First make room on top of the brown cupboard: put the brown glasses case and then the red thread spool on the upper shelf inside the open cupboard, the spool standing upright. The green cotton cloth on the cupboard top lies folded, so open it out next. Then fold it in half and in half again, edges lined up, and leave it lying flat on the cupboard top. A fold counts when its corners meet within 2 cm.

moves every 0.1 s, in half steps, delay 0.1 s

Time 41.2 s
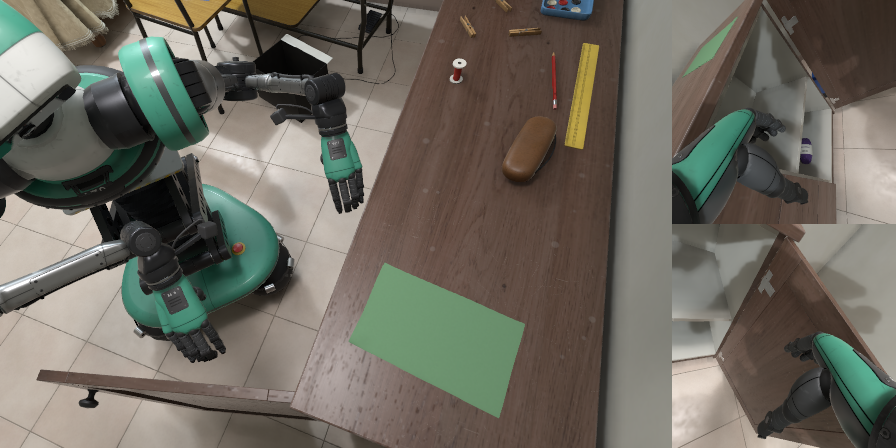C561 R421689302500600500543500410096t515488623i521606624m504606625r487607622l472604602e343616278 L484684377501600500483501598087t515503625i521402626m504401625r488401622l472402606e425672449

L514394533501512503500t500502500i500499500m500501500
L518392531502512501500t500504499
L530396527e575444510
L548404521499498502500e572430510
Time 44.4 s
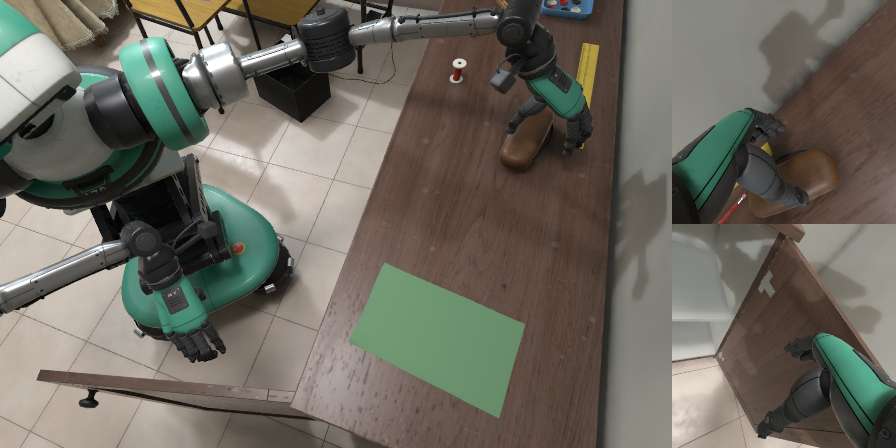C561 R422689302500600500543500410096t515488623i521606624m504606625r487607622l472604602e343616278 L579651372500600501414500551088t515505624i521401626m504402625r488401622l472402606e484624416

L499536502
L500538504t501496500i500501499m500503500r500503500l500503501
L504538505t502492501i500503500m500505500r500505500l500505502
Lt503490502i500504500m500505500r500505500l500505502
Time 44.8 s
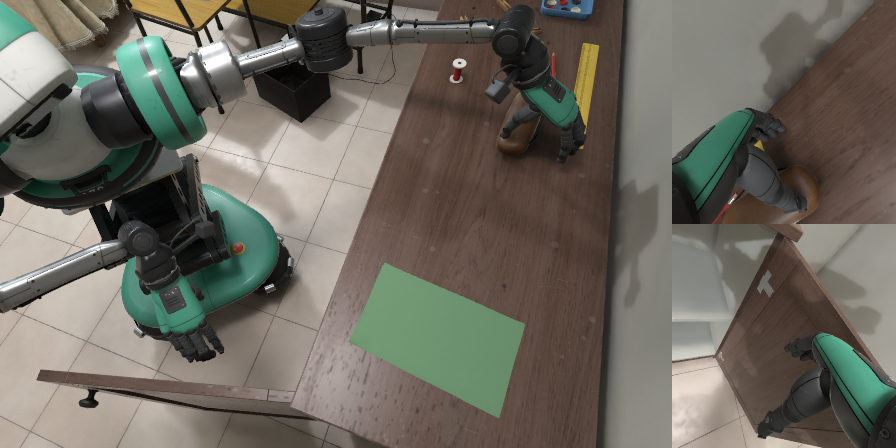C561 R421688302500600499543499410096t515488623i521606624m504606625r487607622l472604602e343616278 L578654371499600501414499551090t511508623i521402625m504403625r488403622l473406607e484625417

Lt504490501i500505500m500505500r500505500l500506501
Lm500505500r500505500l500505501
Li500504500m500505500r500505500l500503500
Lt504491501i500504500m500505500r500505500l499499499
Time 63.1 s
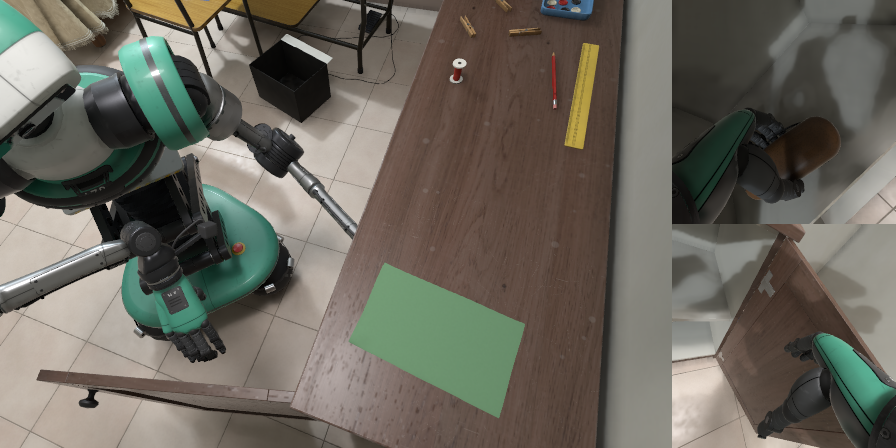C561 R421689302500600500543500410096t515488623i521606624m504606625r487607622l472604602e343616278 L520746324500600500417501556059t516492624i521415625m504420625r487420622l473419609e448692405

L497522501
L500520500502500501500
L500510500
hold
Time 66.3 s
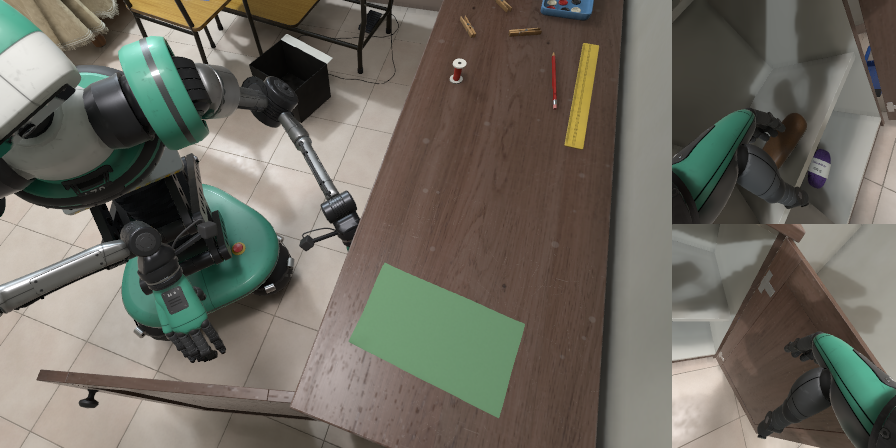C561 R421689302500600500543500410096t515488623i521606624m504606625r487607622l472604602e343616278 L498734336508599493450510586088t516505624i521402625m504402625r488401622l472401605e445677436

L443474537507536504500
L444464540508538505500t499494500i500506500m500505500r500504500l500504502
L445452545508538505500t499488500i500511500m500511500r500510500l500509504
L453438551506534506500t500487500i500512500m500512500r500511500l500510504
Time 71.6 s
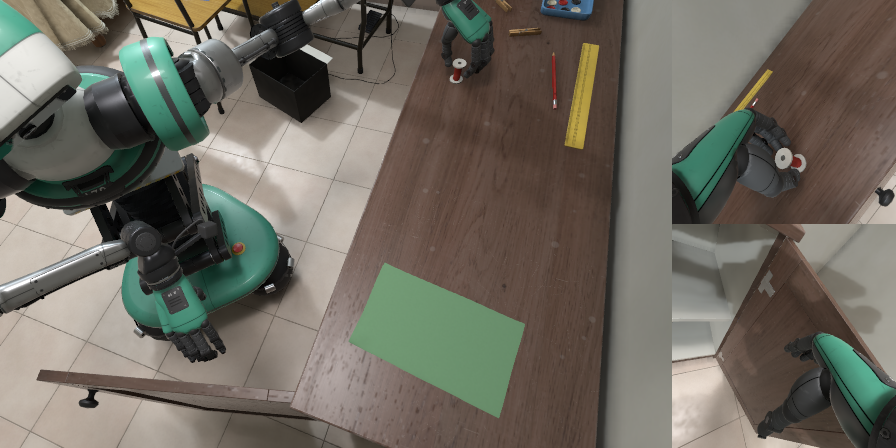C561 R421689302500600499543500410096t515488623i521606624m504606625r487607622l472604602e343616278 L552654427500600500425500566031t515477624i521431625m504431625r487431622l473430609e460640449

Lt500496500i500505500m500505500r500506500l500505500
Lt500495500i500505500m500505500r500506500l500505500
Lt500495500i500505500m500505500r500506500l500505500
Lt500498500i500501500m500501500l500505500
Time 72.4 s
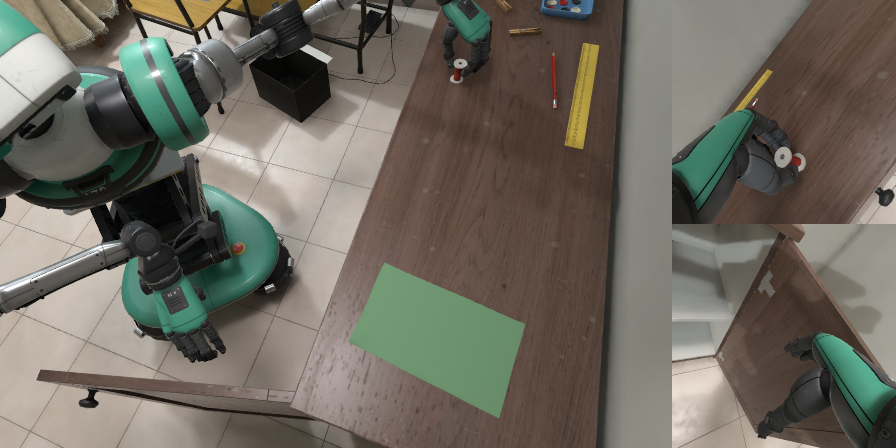C561 R421689302500600500543500410096t515488623i521606624m504606625r487607622l472604602e343616278 L552654427500600500425500566022t515472624i521436625m504435625r487441622l473439609e460640449

Li499507499m500505499r500501500l500501500
hold
Li499507498
hold
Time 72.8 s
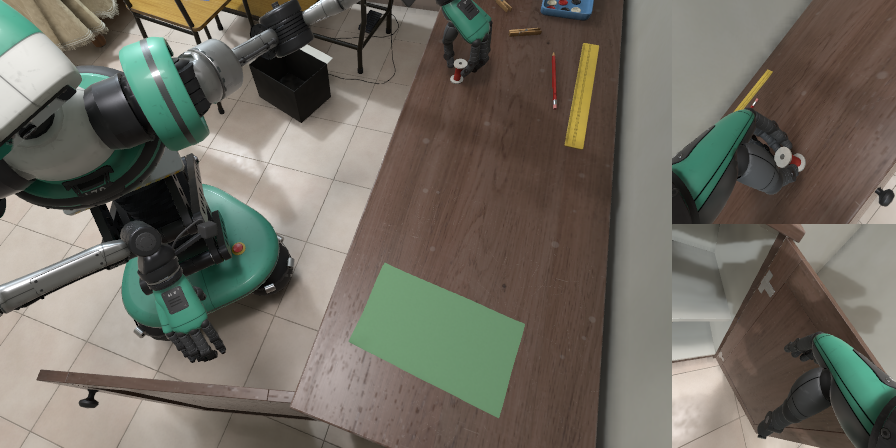C561 R421689302500600499543500410096t515488623i521606624m504606625r487607622l472604602e343616278 L552654427500600500425500566021t516472624i521436626m504436626r487442622l473440609e460640449

hold
L498478499
L495456497
L479444484500508500500
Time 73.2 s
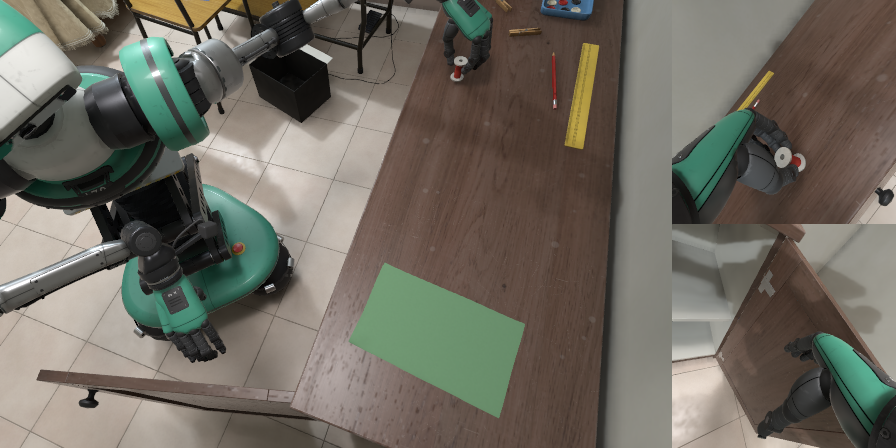C561 R422689302500600499543500410096t515488623i521606624m504606625r487607622l472604602e343616278 L551651427500600500425500566021t516473624i521437625m504436626r487442622l473440609e460640448

L457444470500516500500e494490506
L434464455500524500500e478504516
L417490444500530500500
L410502437499534502500
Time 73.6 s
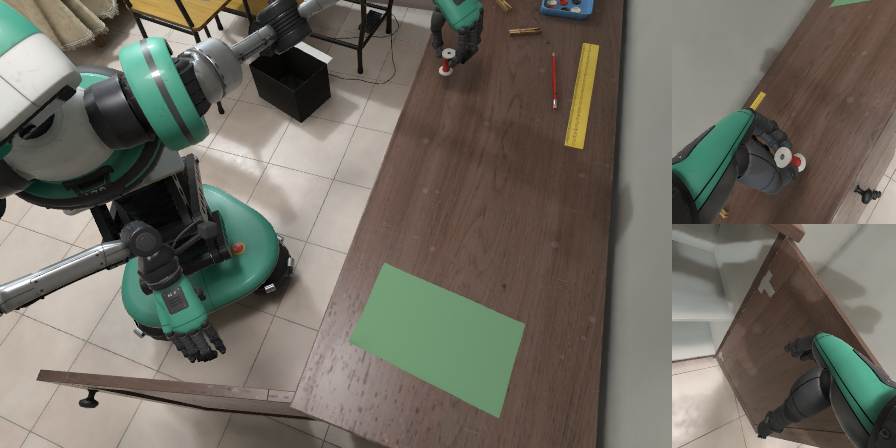C561 R421689302500600499543500410096t515488623i521606624m504606625r487607622l472604602e343616278 L541642419501600501435500576021t516473624i521437625m504436626r487442622l473440609e459638450

L410504437499534502500t499489497
L410504437499534502500
L408504436498534503500e478520508
L409508434498536503500e475518510
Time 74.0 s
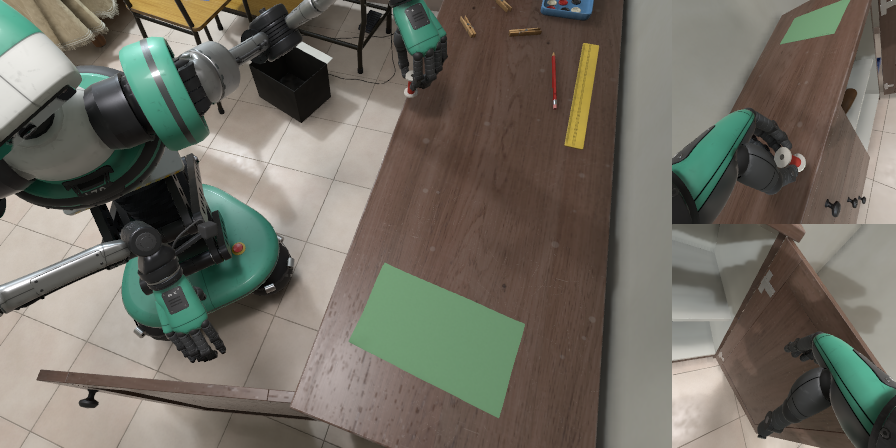C561 R421689302500600500543500410096t515488623i521606624m504606625r487607622l472604602e343616278 L518643404501600501459500591021t515472624i521437625m504436626r487442622l473440609e451646453

L410512437499534502500
L411520436499534502500
L413530435499534502500
L417540437499532502500
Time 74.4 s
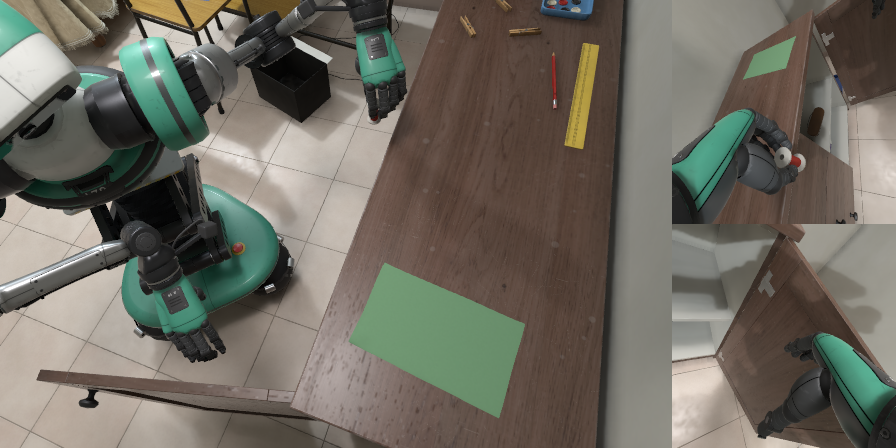C561 R421689302500600499543500410096t515488623i521606624m504606625r487607622l472604602e343616278 L499648390501600501483499599021t515473624i521437625m504436626r487442622l473440609e447651454

L422550440498528503500
L435566446498522503500e469522504
L448582455499518502500e459522509
L465596466e456522505
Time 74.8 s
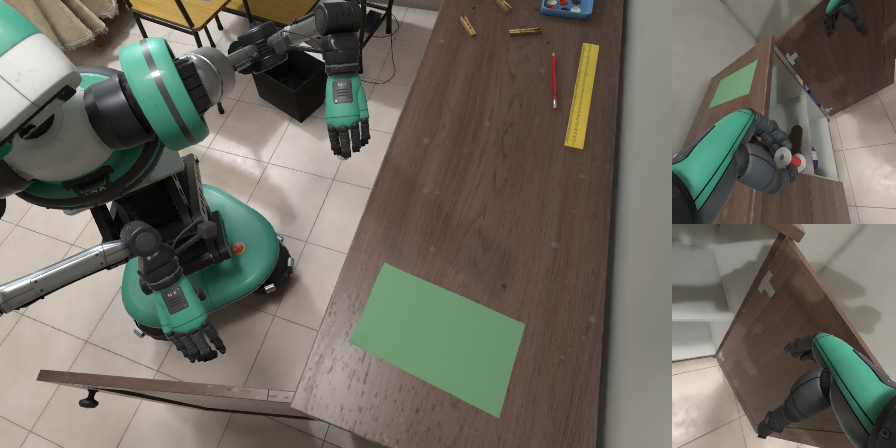C561 R421689302500600500543500410096t515488623i521606624m504606625r487607622l472604602e343616278 L485662379500600501501499600021t515473624i521437625m504436626r487442622l473440609e440656455

L480604475e452524505
L490608482e451522506
L494610484498496499500t501489497
L495610485
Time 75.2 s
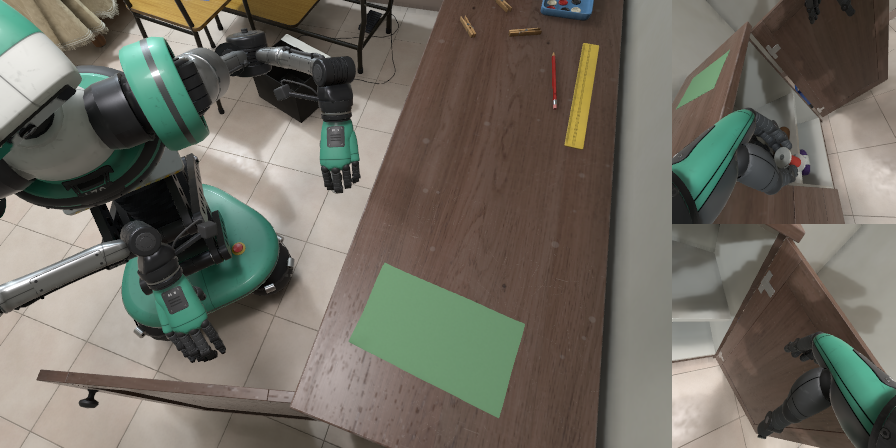C561 R421689302500600499543500410096t515488623i521606624m504606625r487607622l472604602e343616278 L482682374500600501501499600021t515473624i521437625m504436626r487442622l473440609e433660456

L495610485500496500500
L495610485500494500500
L495610482
L496604469498492499500
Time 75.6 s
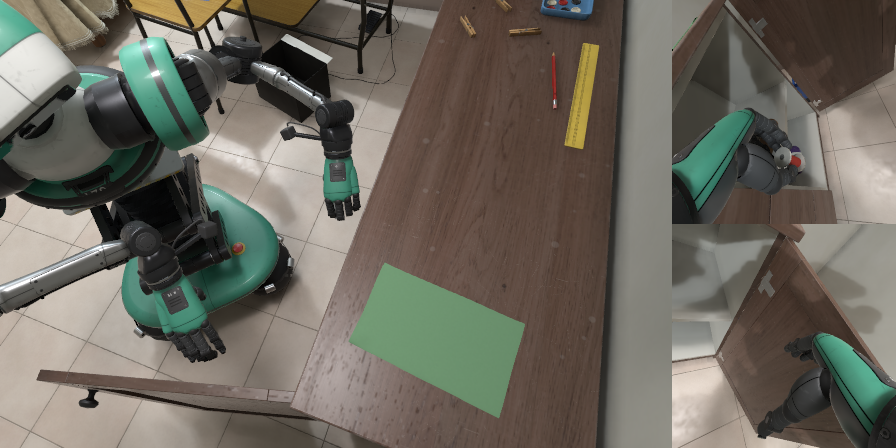C561 R421689302500600499543500410096t515488623i521606624m504606625r487607622l472604602e343616278 L481706371499600501498499600021t515473624i521437625m504436626r487442622l473440609e427663455

L498598456499488497500
L498586437499484497500
L497572420498480499500
L497554405498478499500
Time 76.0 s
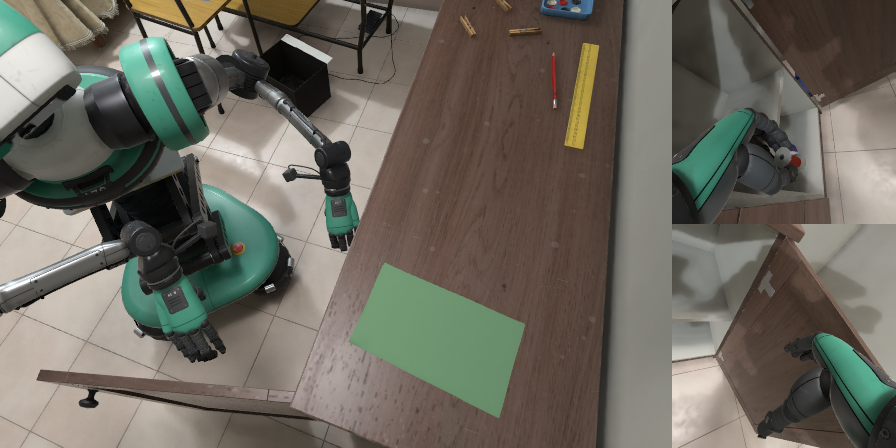C561 R421689302500600499543500410096t515488623i521606624m504606625r487607622l472604602e343616278 L481726360500600501488499599021t515472624i521437625m504436626r487442622l473440609e428670450

L499538395498476499500
L501528391498474499500
L504524391500472500500
L508520391501472498500
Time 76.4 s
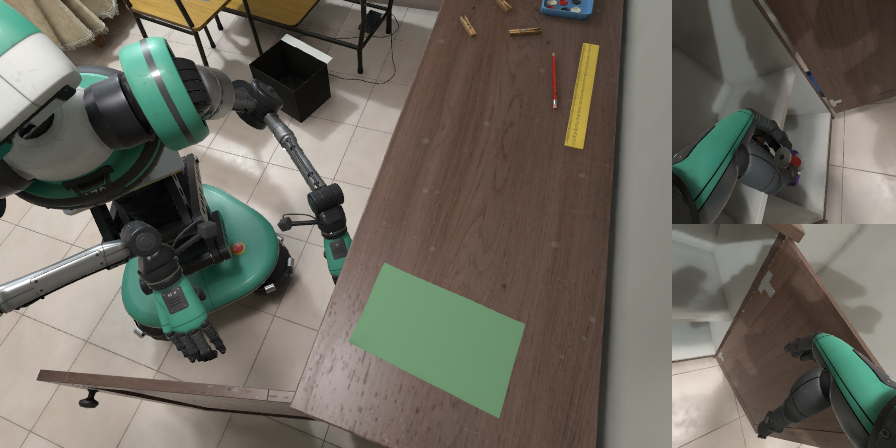C561 R421689302500600499543500410096t515488623i521606624m504606625r487607622l472604602e343616278 L481735335499600501468499595021t515472624i521437625m504436626r487442622l473440609e435686432

L520518391499472497500e504556393
L534514396498472499500
L548512400498470499500
L561510406498470499500
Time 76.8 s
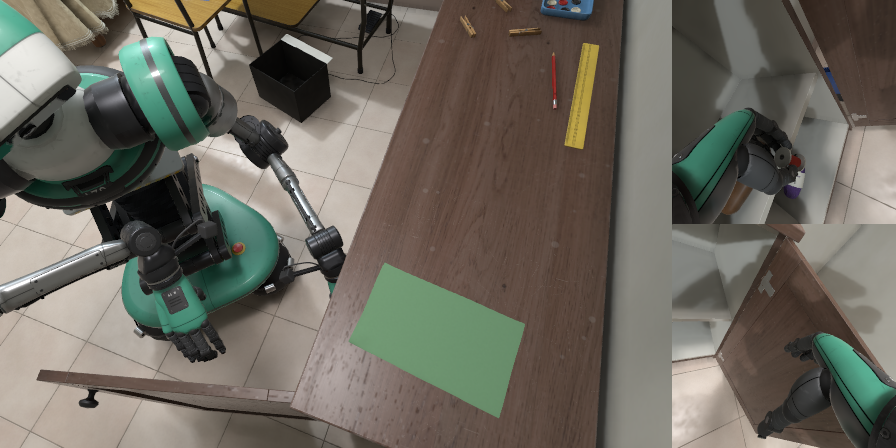C561 R421689302500600499543500410096t515488623i521606624m504606625r487607622l472604602e343616278 L488738312499600501448499585021t515472624i521437625m504436626r487442622l473440609e438696408

L566508412498470499500t502489498m500505498
L566508419499472497500
L561510427499474497500
L549516450499480497500
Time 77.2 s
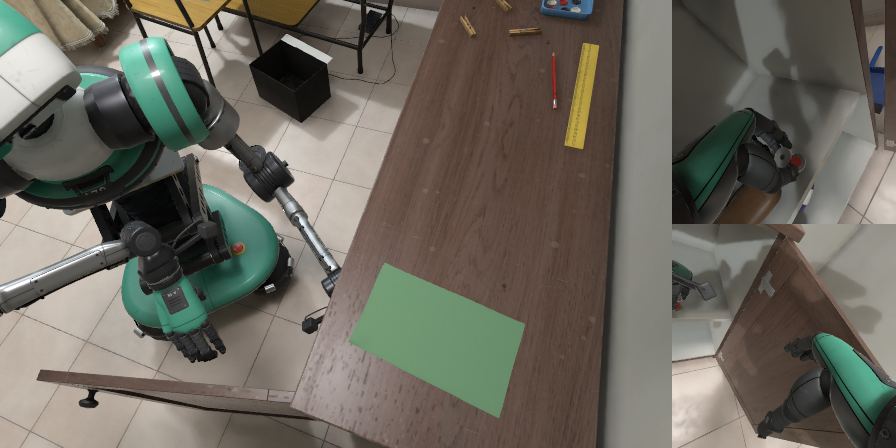C561 R421689302500600499543500410096t515488623i521606624m504606625r487607622l472604602e343616278 L501740297499600501433499574021t516473624i521437625m503436625r487442622l473440609e442696390

L533520474498488499500
L518514490498494499500
Lt499489497m501505498
hold
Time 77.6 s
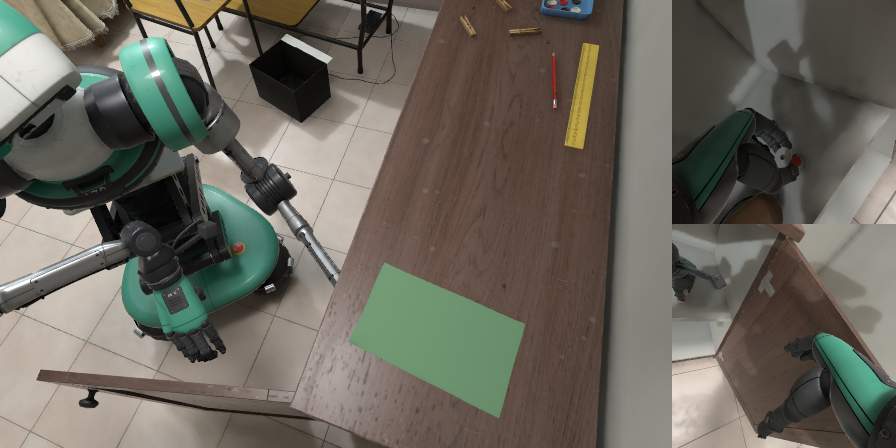C561 R422689302500600499543500410096t515488623i521606624m504606625r487607622l472604602e343616278 L507744292499600500427499569021t516473624i521437625m503436625r487442622l473440609e444694380

hold
L500504500
L500510500
L500512500
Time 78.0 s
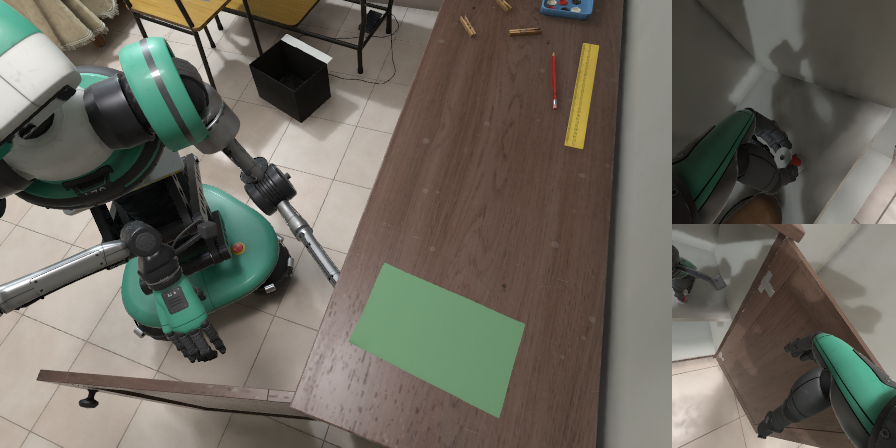C561 R421689302500600500543500410096t515488623i521606624m504606625r487607622l472604602e343616278 L507744292500600500427500569021t515473624i521437625m504436625r487442622l473440609e444694380

L500510500
hold
hold
hold
Lt500494499i500503499m500502499
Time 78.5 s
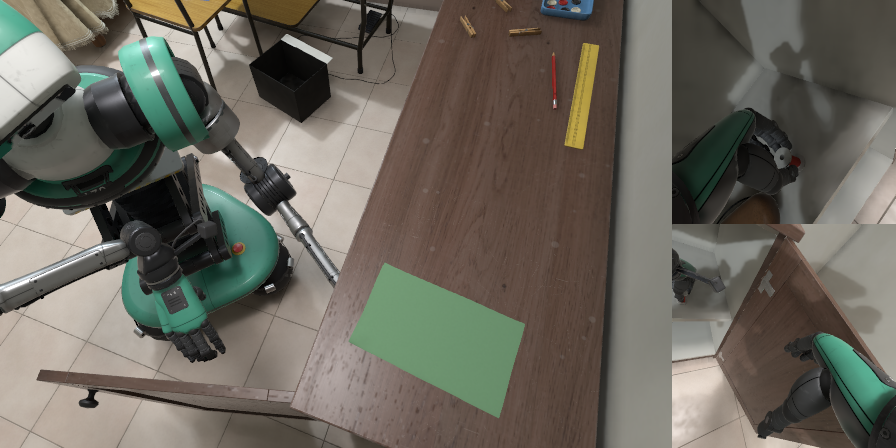C561 R421689302500600500543500410096t515488623i521606624m504606625r487607622l472604602e343616278 L508745291500600500427500569021t515473624i521437625m504436625r487442622l473440609e444694380

Lt500499500i500499500m500500501
Lt500501500m500499500r500499500l500499500
Lt500502500i500498500m500498500r500498500l500498500
Lt500502500i500498500m500498499r500497500l500497500
Lt500503500i500497500m500497500r500496500l500496500
Lt500507500i500492500m500491500r500492500l500490500
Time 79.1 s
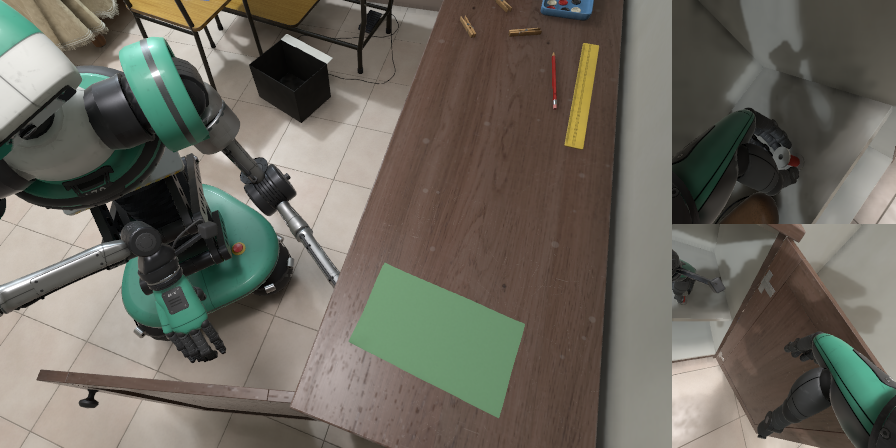C561 R421689302500600500543500410096t515488623i521606624m504606625r487607622l472604602e343616278 L507746291500600500427500569026t515475625i521435625m504434625r487440622l473438609e444694380

Lt500511500i500487500m500487500r500480500l498481500
Lt500510500i500487500m500488500l499484501
Li500492500r500488499l501489500
hold
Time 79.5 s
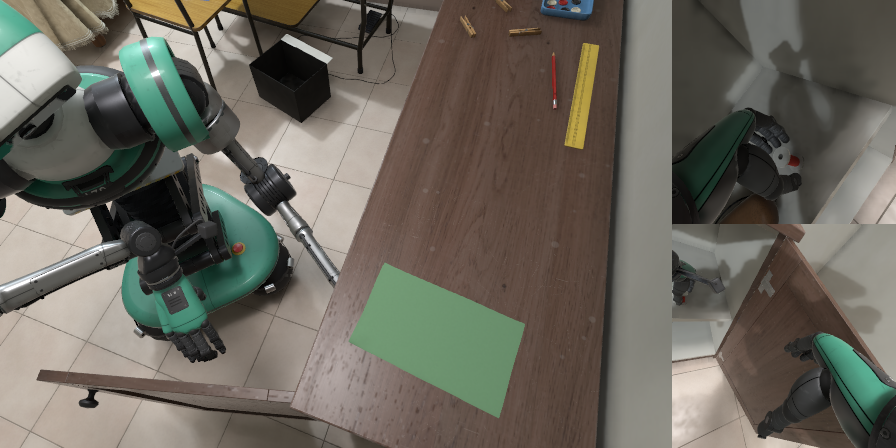C561 R421689302500600500543500410096t515488623i521606624m504606625r487607622l472604602e343616278 L507746292500600500427500569051t515486625i521420625m504420625r487420622l471419610e444694380

Ll501498499
hold
hold
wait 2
L497486501496500495500
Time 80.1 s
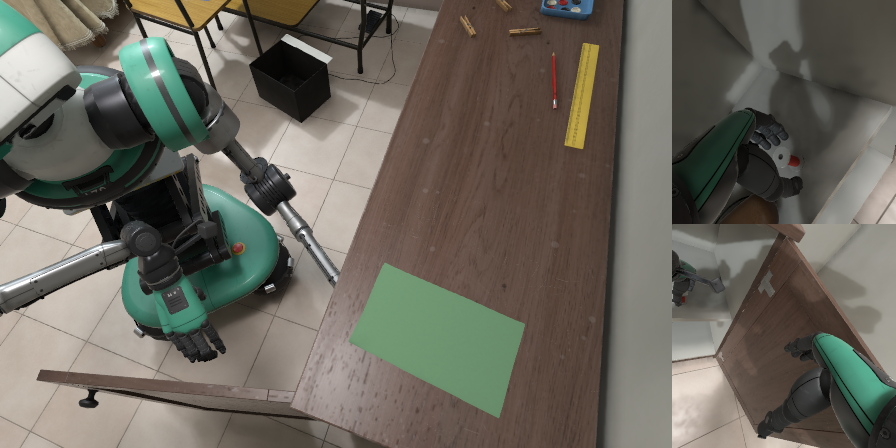C561 R421689302500600500543500410096t515488623i521606624m504606625r487607622l472604602e343616278 L507746292500600500427500569054t515488625i521419625m504419625r487418621l473416609e444694380

L495470504490500489500
L488456511486502484500
L475452520485506486500
L452468541493516493500
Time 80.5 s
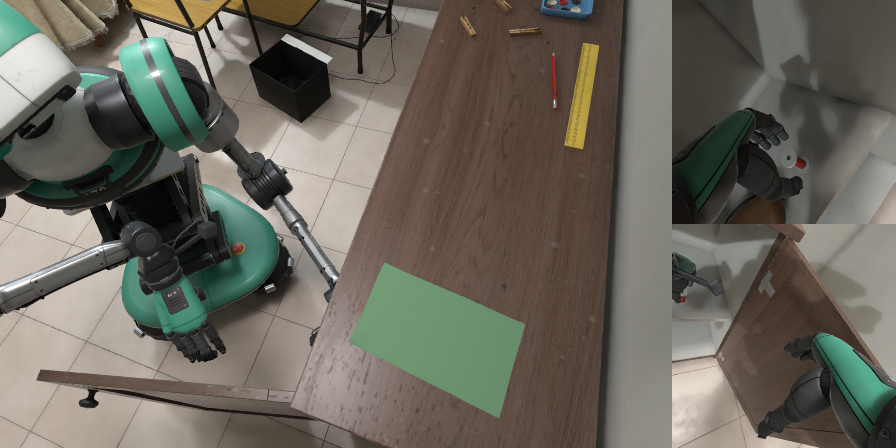C561 R421689302500600500543500410096t515488623i521606624m504606625r487607622l472604602e343616278 L506739293508599492429511569054t515488625i521419625m504419625r487418621l473416609e442696385

L431484560500524500500
L420490570503528502500
L420490572505530503500
L431486570507534504500
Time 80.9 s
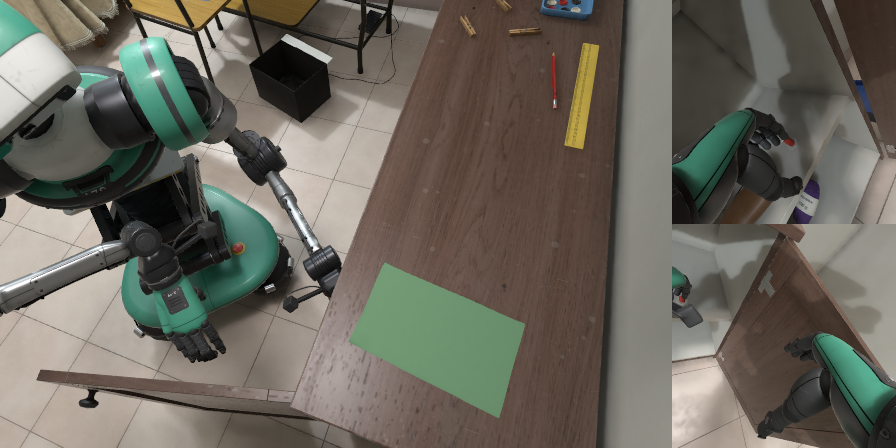C561 R421689302500600500543500410096t515488623i521606624m504606625r487607622l472604602e343616278 L491735305508599490442513581054t515488625i521419625m504419625r487418621l473416609e436697403

L445482567507536504500
L458478561507536504500
L468476558507538504500
L474472555507538504500
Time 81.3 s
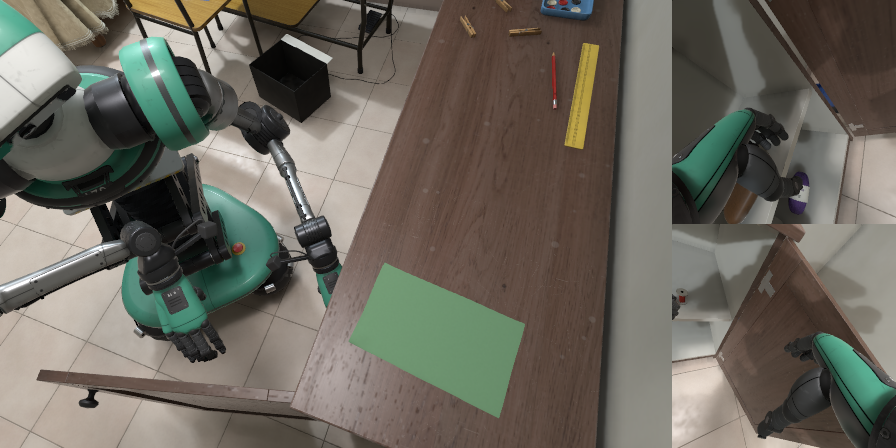C561 R421689302500600500543500410096t515488623i521606624m504606625r487607622l472604602e343616278 L479731319504600493465508593054t515488625i521419625m504419625r487418621l473416609e438690422

L478470553507538504500
L481464552508538503500e527450546
L479454551506536502500e521452542
L481434547506534502500e521452537
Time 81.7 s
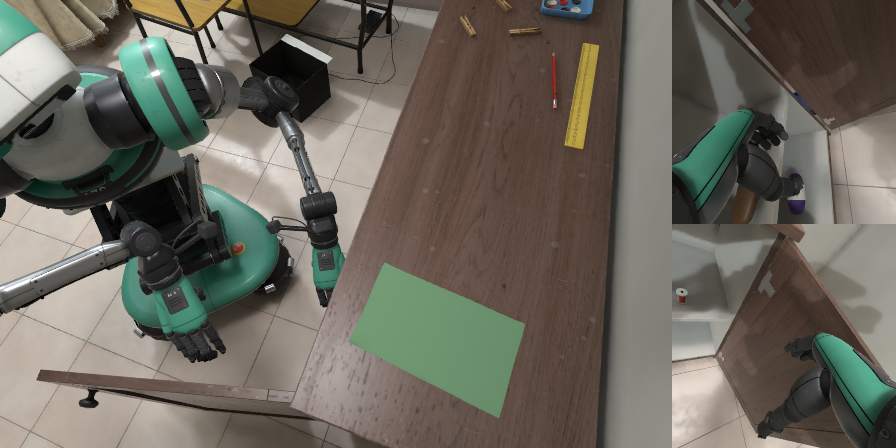C561 R421689302500600500543500410096t515488623i521606624m504606625r487607622l472604602e343616278 L474724331501600497492503600054t515488625i521419625m504419625r487418621l473416609e445679435

L485416542505532503500
L490400527503524502500
L496392514503514502500
L500388507
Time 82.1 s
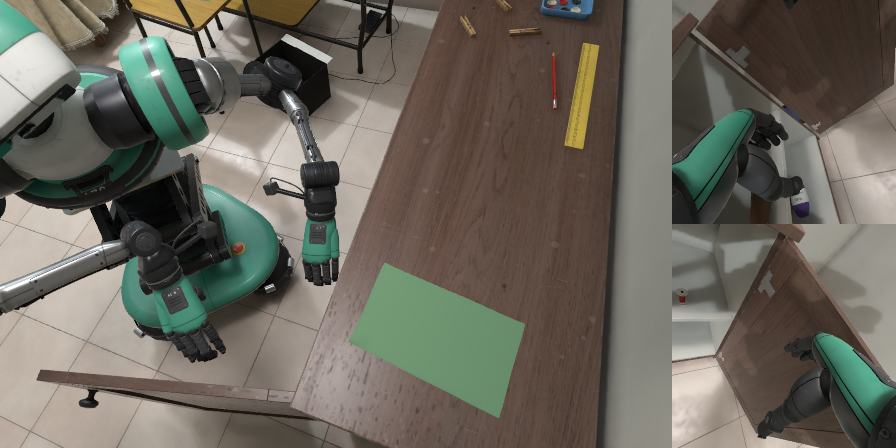C561 R421689302500600500543500410096t515488623i521606624m504606625r487607622l472604602e343616278 L471705339501600499512500599054t515488625i521419625m504419625r487418621l473416609e449670441

L502388504502504501500
L503388502500504500500
L502386501499504502500
L501386503501504503500
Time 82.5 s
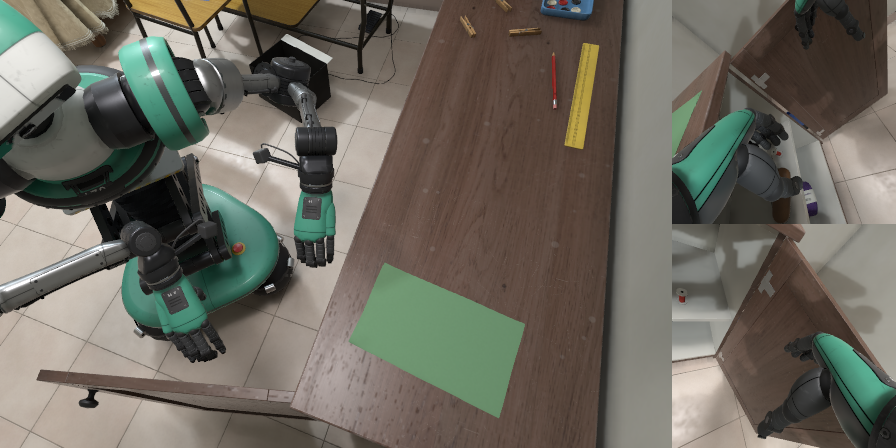C561 R421689302500600500543500410096t515488623i521606624m504606625r487607622l472604602e343616278 L471681340501600500515500599054t515488625i521419625m504419625r487418621l473416609e456667438

L503386502502504501500
L509388497
L519394489500496500500
L541416469499486502500
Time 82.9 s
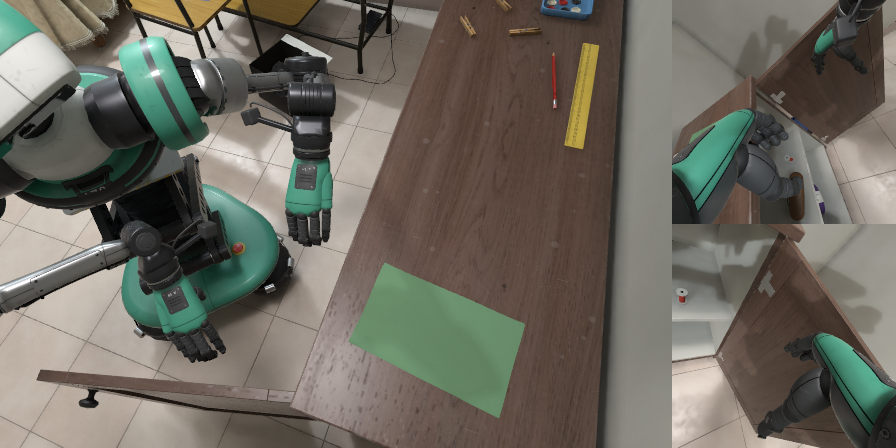C561 R421689302500600499543500410096t515488623i521606624m504606625r487607622l472604602e343616278 L473655339501600500516500599054t515488625i521419625m504419625r487418621l473416609e472656429

L563440450499478502500
L578470438500472500500
L585492434500468500500
L586504432498468499500
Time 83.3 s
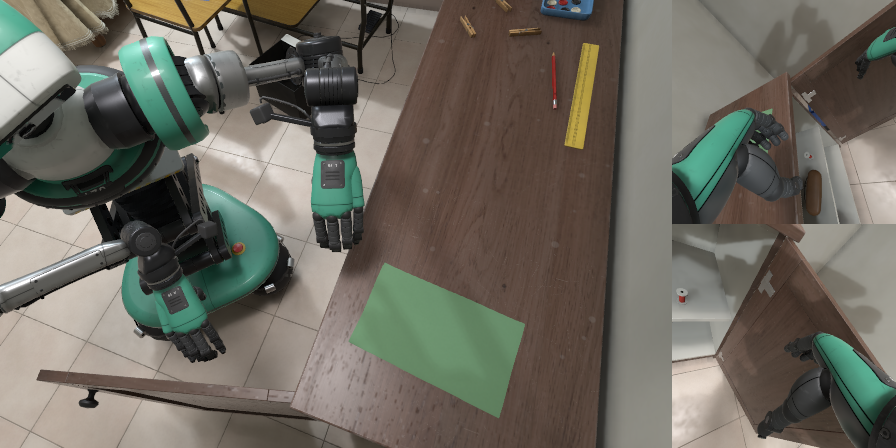C561 R421689302500600499543500410096t515488623i521606624m504606625r487607622l472604602e343616278 L489647326499600501497499600054t515488625i521419625m504419625r487418621l473416609e481639423

L586508432497468498500
L583508434498468496500
L577508440499470497500
L559506452498476499500
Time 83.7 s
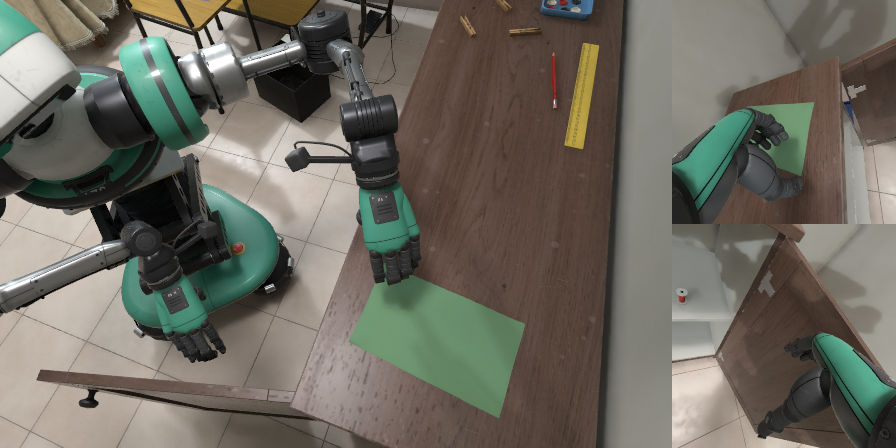C561 R421689302500600499543500410096t515488623i521606624m504606625r487607622l472604602e343616278 L506648312500600501474499597054t515488625i521419625m504419625r487418621l473416609e484622415

L540506467497484498500e505472477
L521504485497492498500
hold
hold
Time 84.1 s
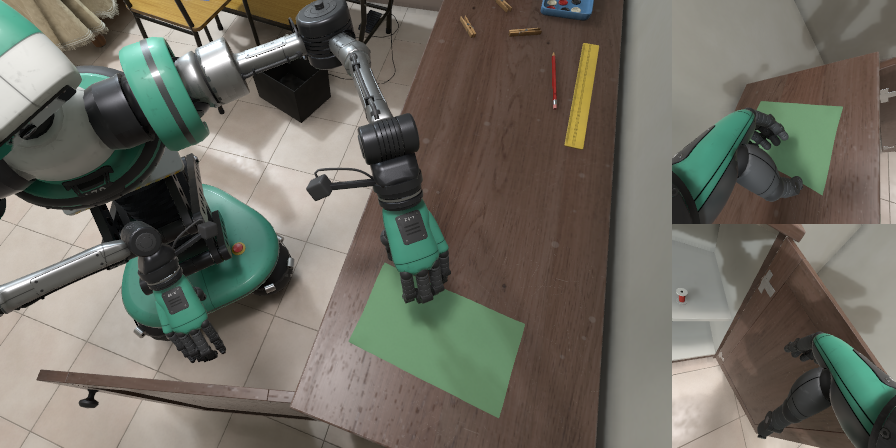C561 R421689302500600500543500410096t515488623i521606624m504606625r487607622l472604602e343616278 L512649308500600500467500594054t515488625i521419625m504419625r487418621l473416609e485618411

L500500500
hold
Lt500502500i499496501m500504498r500501500
Lt500510501i498488501m500518489r501515495l501507501
Lt500518500i496481500m501531472r502536477l503526494
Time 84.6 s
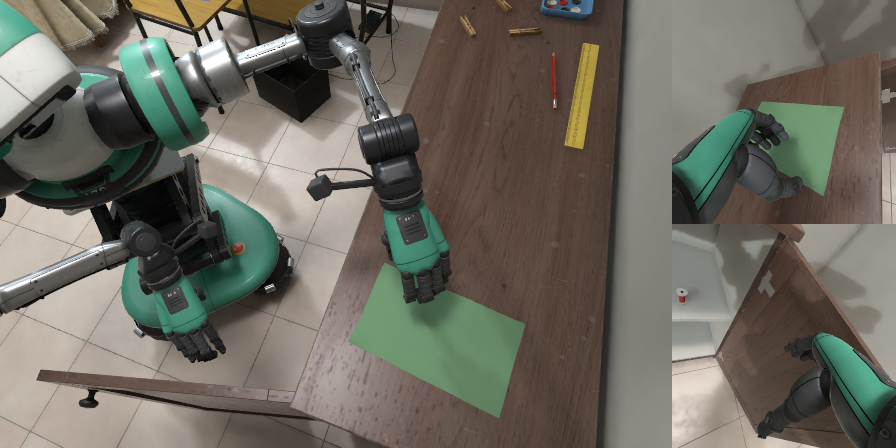C561 R421689302500600500543500410096t515488623i521606624m504606625r487607622l472604602e343616278 L512649308500600499467501594055t515489625i520416626m504422624r487419621l473416609e485618412

Lt500519499i495482498m502531458r502538458l507544472
Lt500514497i496489497m501516465r500523457l505534457
Lt500507498i498495498m501506483r500506473l502515460
Lm501502493r501501490l500502481
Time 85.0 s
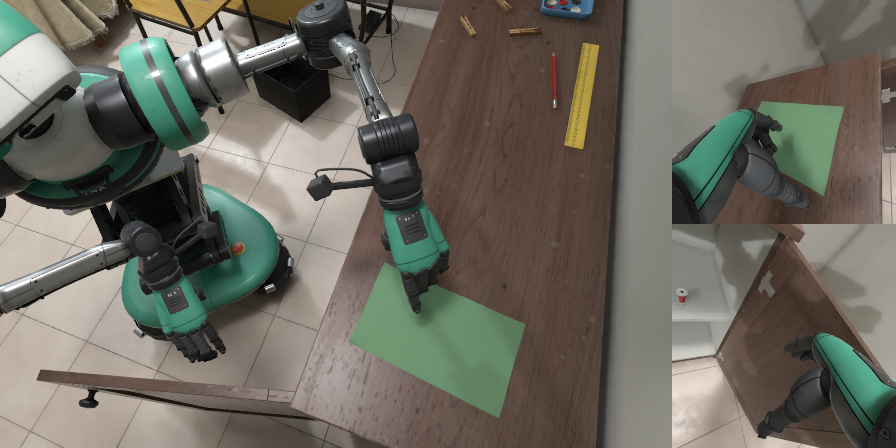C561 R421689302500600500543500410096t515488623i521606624m504606625r487607622l472604602e343616278 L512649308500600499467501594069t515510624i516396624m505455583r489460580l479460582e485618412

Lm500501496l501500496
Lr501500498l501500498
Lr501500498
Lr500500498
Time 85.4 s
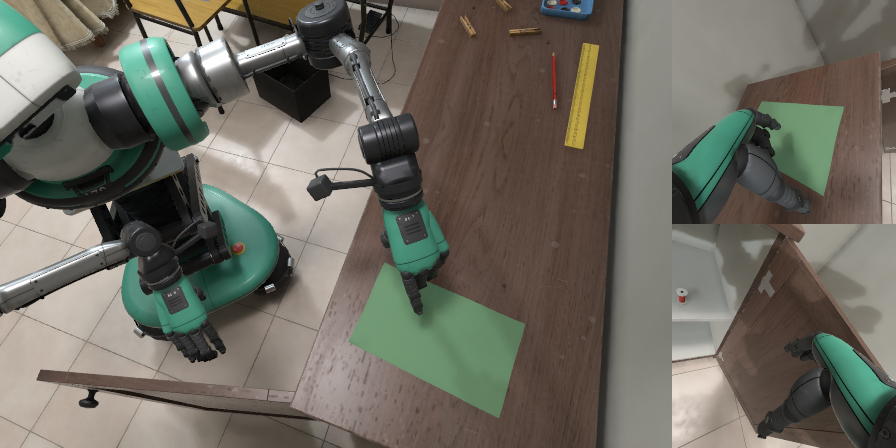C561 R421689302500600500543500410096t515488623i521606624m504606625r487607622l472604602e343616278 L512649308500600499467501594071t515512623i515394624m506457575r490461569l479462562e485618412

Lr500500498l500500499
hold
Ll500499499
Lr500499499
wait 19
Lt500490502i500511502
Lt500484502i500516502
Lt500485501i500516501
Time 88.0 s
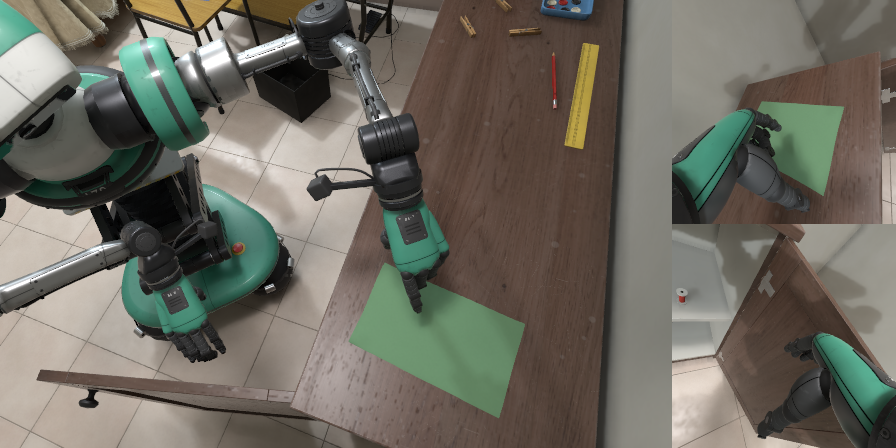C561 R421689302500600500543500410096t515488623i521606624m504606625r487607622l472604602e343616278 L512649308500600499467501594063t515507624i515401625m506457575r490460566l479461560e485618412

Lt500489500i500512500
Lt500491500i500504500
Lt500495500i500505500
Lt500496500i500504500
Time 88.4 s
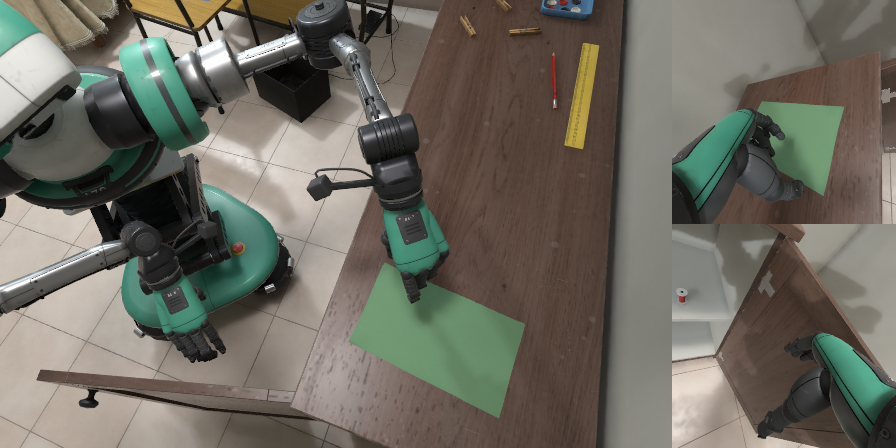C561 R421689302500600500543500410096t515488623i521606624m504606625r487607622l472604602e343616278 L512649308500600499467501594040t515491625i515415625m506457575r490460566l479461560e485618412

Lt500497500
Lt500497500i500503500m500500499r500500499l500500499
Lt500501500i500501500l500501500
Lt501500500i500502500
Li500499500
Lt500499500
Lr500500501l500499500
hold
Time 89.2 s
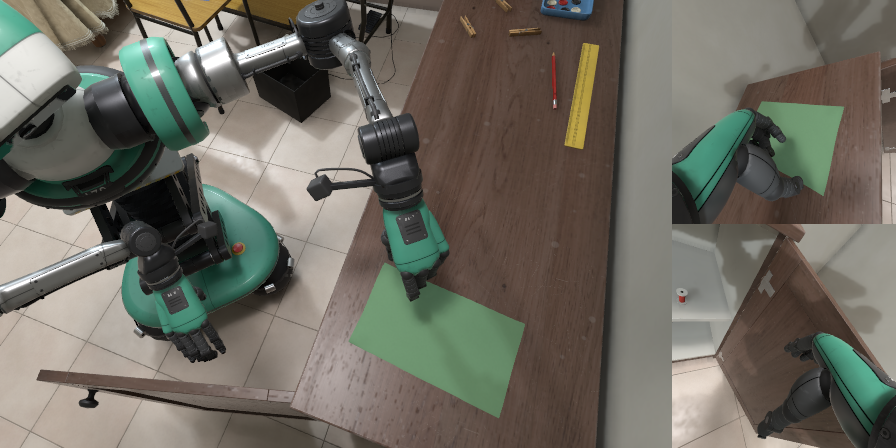C561 R421689302500600500543500410096t515488623i521606624m504606625r487607622l472604602e343616278 L512649308500600499467501594035t515488625i515419625m506457574r490460566l479461560e485618412

L497508501
L494524498
L492540497
L494544498
L496542500
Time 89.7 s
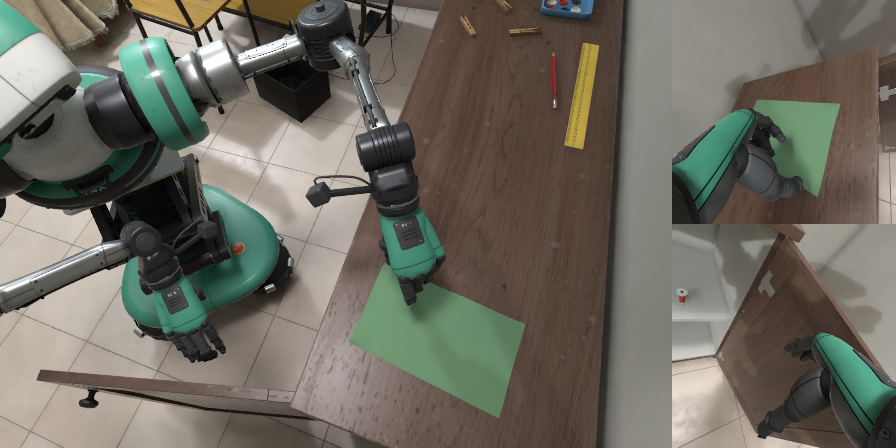C561 R421689302500600500543500410096t515488623i521606624m504606625r487607622l472604602e343616278 L511655307500600499467501594035t515488625i515419625m506457574r490460566l478461560e485620413

L498532499
L500522500
hold
hold
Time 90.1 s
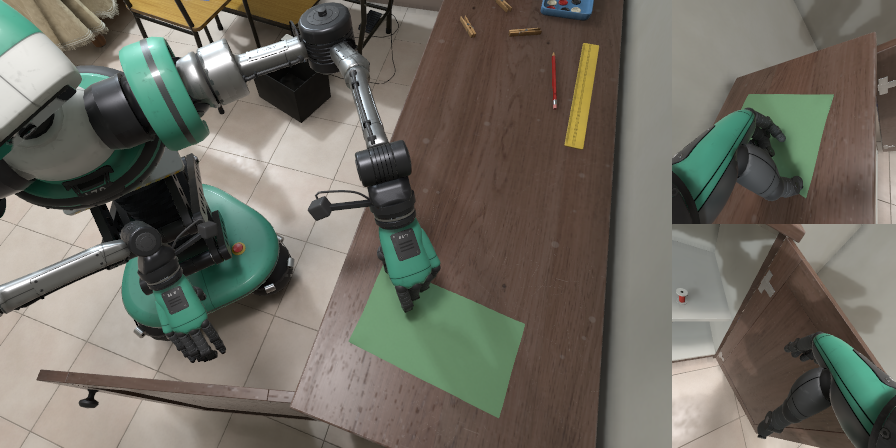C561 R421689302500600499543500410096t515488623i521606624m504606625r487607622l472604602e343616278 L510661307500600499467501594035t515488625i515419625m506457574r490460566l478461560e485621413

hold
L501504498t500498500i500502500
L502504497t500497500i500504500r500500499
L503504495t501492499i501508499m501500498r500500497l501500498
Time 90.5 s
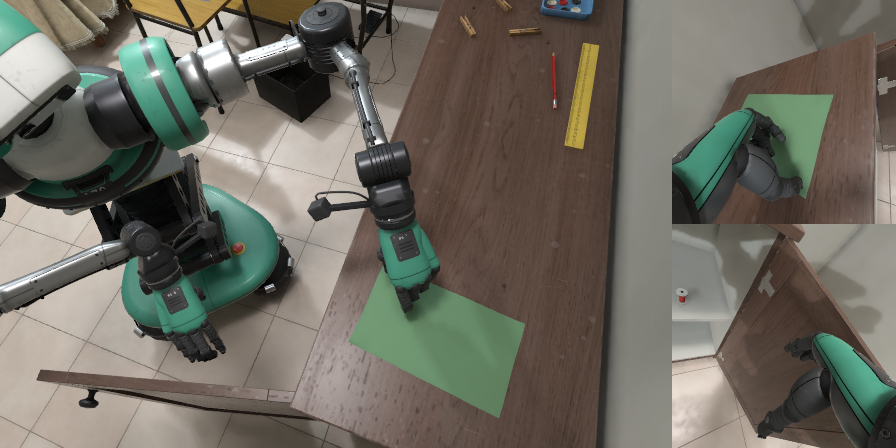C561 R421689302500600499543500410096t515488623i521606624m504606625r487607622l472604602e343616278 L510661307500600499467501594035t515488625i515420625m506457574r490460566l478461560e485621413

L503504495t501495500i500504500m500500501r499500500l501500500
L503504495t500495500i499503500m500500501r500500501
L502502494t500496500i499503500
L502504494
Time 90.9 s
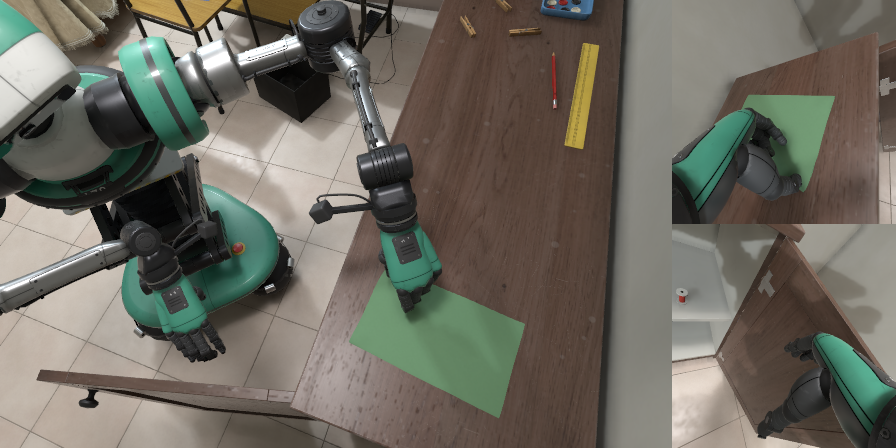C561 R421689302500600499543500410096t515488623i521606624m504606625r487607622l472604602e343616278 L511661306500600499467501594027t515484624i515426625m506457574r490460566l479461560e485619411

L503504495t500495500i500505500
L503502495t500495500
L503502495i500504500
L503504495t500495500i500504500
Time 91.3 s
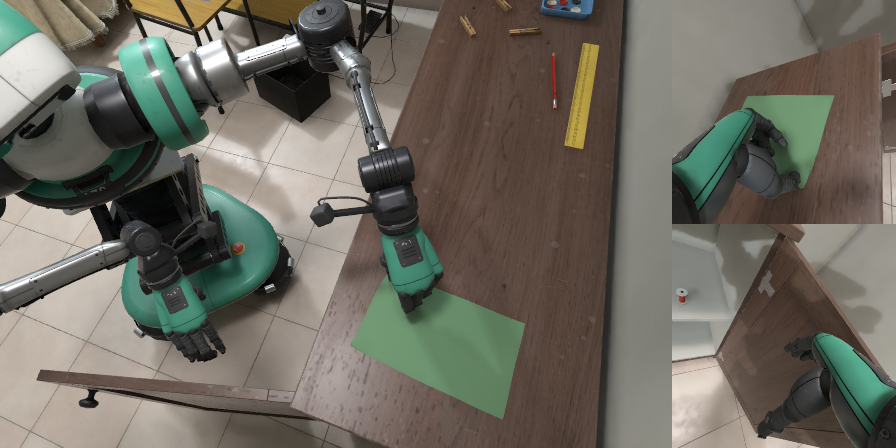C561 R421689302500600499543500410096t515488623i521606624m504606625r487607622l472604602e343616278 L511661304500600499467501594022t515480624i515430625m506457574r490460566l479461560e485618410

L502504494t500495500i500505500
L502504494t500495500
L503504495t500495500i500505500
L503504495t501495500i500504500
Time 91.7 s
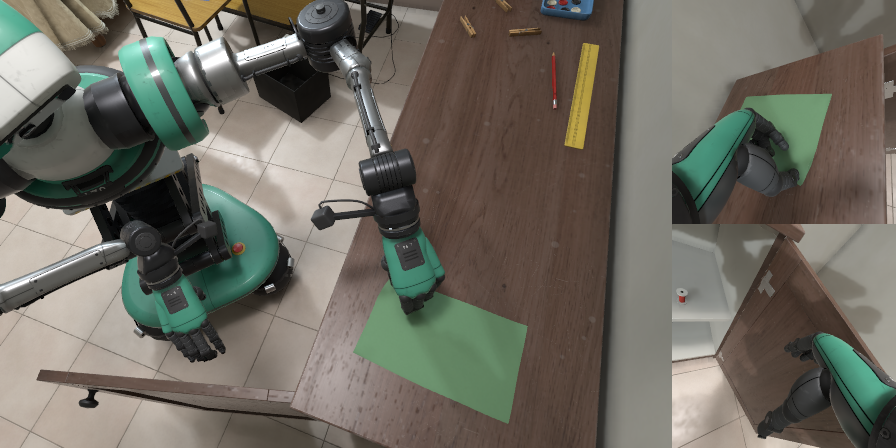C561 R421689302500600499543500410096t515488623i521606624m504606625r487607622l472604602e343616278 L512661303500600499467501594016t514477625i515435625m506457574r490460566l479461560e486617409

Lt500494500
L501504498t500494500
Lt500494500
Lt501495499i501505499m500500499r500500499
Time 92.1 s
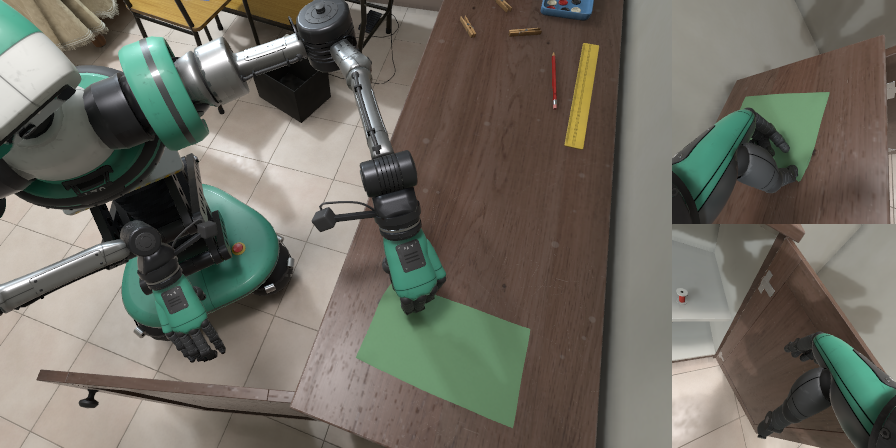C561 R421689302500600499543500410096t515488623i521606624m504606625r487607622l472604602e343616278 L512661303500600499467501594009t514471625i515438625m506457574r490460566l479461560e486617408

Lt501497500i500501500m500499500r499500500
L500502500i500499500
L500500500m500500501
L500498500t500499500
L500496500
hold
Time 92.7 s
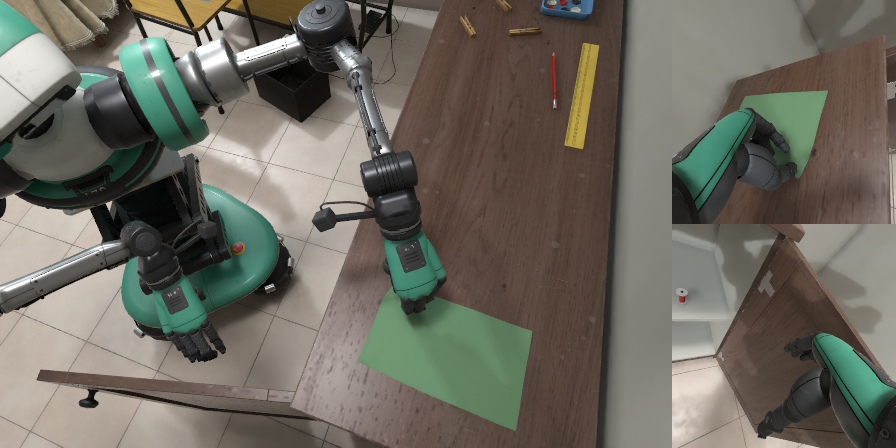C561 R421689302500600500543500410096t515488623i521606624m504606625r487607622l472604602e343616278 L512661303500600499467501594006t515468625i516438625m506456575r490460566l479461560e486617408

L500494500
hold
L500496500
L500496500
